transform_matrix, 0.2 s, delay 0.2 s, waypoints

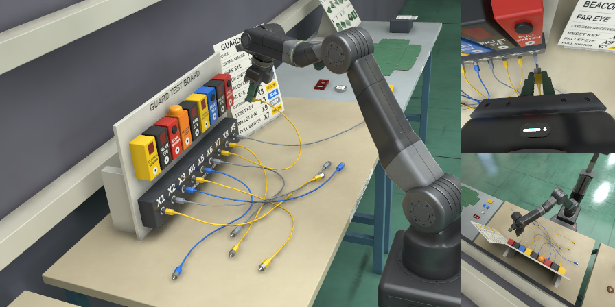R 689 -346 227, 37 -2 -93, -6 -100 0, 15. Base. Camera -36 1201 914, 42 -78 -46, -90 -42 -10
matrix: 0.927 -0.058 0.370 0.689 -0.053 -0.998 -0.022 -0.346 0.371 0.001 -0.929 0.227; gripper: 0.015
base: 0.000 0.000 0.000

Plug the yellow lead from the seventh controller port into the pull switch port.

matrix: 0.928 -0.008 0.372 0.716 -0.008 -1.000 -0.001 -0.343 0.372 -0.002 -0.928 0.216; gripper: 0.000
